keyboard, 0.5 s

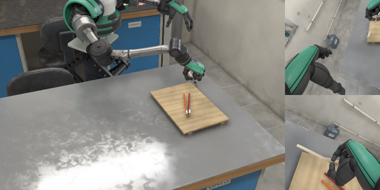R 236 775 1240, -1 99 11, 99 0 13, 0, tips 18 36 106, 19 54 108, 7 45 62, -10 43 56, -22 41 51. L 187 637 1538, 0 100 0, -92 0 40, 96, tips 15 12 123, 21 -106 124, 4 -106 125, -13 -107 122, -28 -104 102. Camera 861, 0 57 82, 100 0 0

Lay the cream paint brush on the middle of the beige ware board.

R> a8 f26 s94 i1 e8
